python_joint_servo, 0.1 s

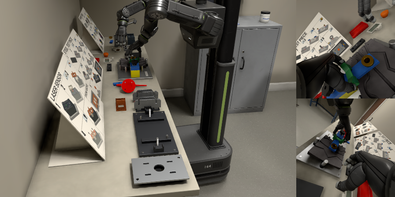R joints 105 67 -112 108 117 -50 -41, 474 -225 122, -1 1 -100, 33 94 0, 48, tips 12 9 104, 18 70 105, 3 70 105, -10 71 102, -23 72 92. L joints 113 8 -121 118 60 -69 115, 440 -30 89, 1 5 -100, -100 8 0, 56, tips 13 -7 105, 18 -76 106, 4 -76 104, -11 -73 102, -23 -75 92. Torso joints 681. Base. Camera 705 1520 644, -19 -86 -47, -98 22 0
right.servo_j([1.833, 1.169, -1.960, 1.890, 2.044, -0.868, -0.723])
right.gripper.move(0.048)
right.move_thumb(0.012, 0.009, 0.104)
right.move_index(0.018, 0.070, 0.105)
right.move_middle(0.003, 0.070, 0.105)
right.move_ring(-0.010, 0.071, 0.102)
right.move_little(-0.023, 0.072, 0.092)
left.servo_j([1.972, 0.136, -2.115, 2.062, 1.042, -1.205, 2.005])
left.gripper.move(0.056)
left.move_thumb(0.013, -0.007, 0.105)
left.move_index(0.018, -0.076, 0.106)
left.move_middle(0.004, -0.076, 0.104)
left.move_ring(-0.011, -0.073, 0.102)
left.move_little(-0.023, -0.075, 0.092)
torso.move(0.681)
base.move(0.000, 0.000, 0.000)

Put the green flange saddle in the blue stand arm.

right.gripper.move(0.049)
right.move_little(-0.023, 0.071, 0.092)
left.servo_j([1.964, 0.132, -2.120, 2.057, 1.034, -1.204, 2.009])
left.gripper.move(0.041)
left.move_thumb(0.014, -0.034, 0.101)
left.move_index(0.017, -0.060, 0.105)
left.move_middle(0.004, -0.066, 0.103)
left.move_ring(-0.011, -0.074, 0.102)
